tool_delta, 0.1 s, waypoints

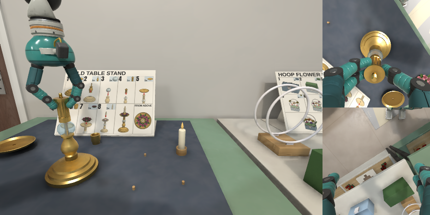R 422 -20 19, 0 100 0, -85 0 52, 126, tips 0 -75 146, 12 74 147, -12 74 147. L -245 87 361, 0 100 0, -70 0 -72, 15, tips 0 16 144, 12 -16 146, -12 -17 146. Base. Camera 293, 0 26 96, 100 0 0

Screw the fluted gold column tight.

R500499500500500500500 L499499500500500584486t500487494i500511496m500512496 B500500500
